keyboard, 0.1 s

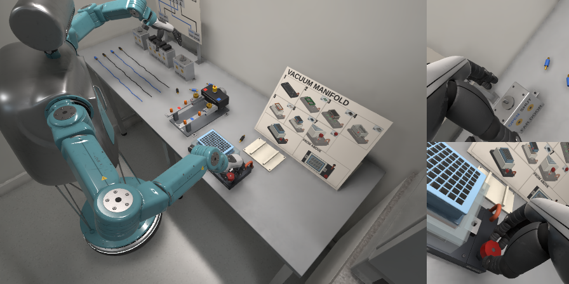R 54 771 491, -1 100 0, 87 1 50, 21, tips 14 29 124, 21 65 126, 4 65 125. L -222 623 1135, 0 100 0, -89 0 -45, 96, tips 15 12 123, 21 -106 124, 4 -106 125. Base. Camera 1636, -1 77 64, 100 1 0

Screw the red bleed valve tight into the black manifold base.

R> d1 e9 x15
